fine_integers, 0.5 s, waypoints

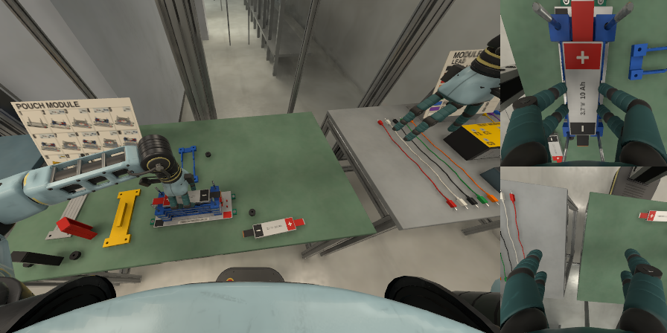R 449 -440 340, 0 0 -100, -25 97 0, 112, tips 19 -66 131, 19 66 131, -19 66 131, -19 -66 131. L 367 210 110, 0 0 -100, 99 12 0, 40, tips 19 27 131, 19 -30 131, -19 -30 131, -19 27 131. Base. Head 0 54. Camera 126 -1 621, 58 0 -81, 0 -100 0
44930,-43980,33977,-3930,31163,-24,11170,1856,-6606,13107,1857,6593,13112,-1857,6593,13112,-1857,-6604,13108,36673,21039,11025,20856,23452,-57,4028,1866,2676,13052,1857,-2972,13102,-1857,-2953,13109,-1857,2708,13100,0,0,0,16,9499

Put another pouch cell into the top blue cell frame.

44928,-44041,33956,-4053,31128,111,11170,1856,-6583,13116,1857,6567,13123,-1857,6567,13123,-1857,-6567,13123,36666,20998,10339,20855,23454,-61,2535,1866,1447,12715,1857,-870,12535,-1857,-857,12542,-1857,677,12531,25,-84,-1,24,9496
